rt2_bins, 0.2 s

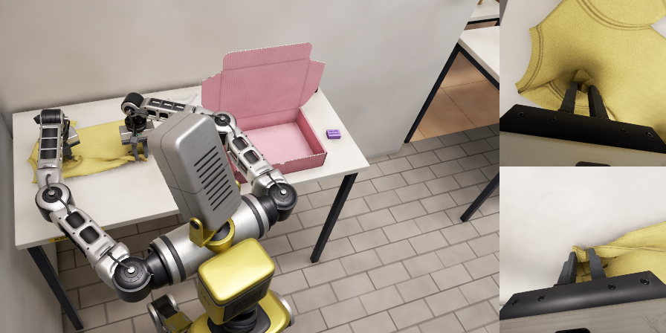R 531 -13 22, -14 4 -99, 27 96 0, 22. L 640 211 25, 15 0 -99, 7 -100 1, 22. Base. Camera -439 330 1196, 48 -42 -77, -56 -82 9

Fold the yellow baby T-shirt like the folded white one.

0 129 128 136 126 120 128 195 131 127 134 129 122 128 195 128 128 128
